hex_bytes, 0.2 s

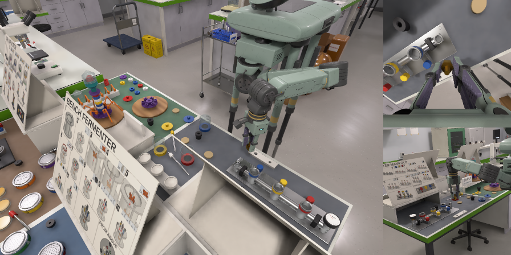R 221 611 582, 0 100 1, -25 0 97, 24. Base. Camera 729, -1 66 75, 100 2 0

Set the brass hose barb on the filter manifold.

98D750825800800800DD5800800800
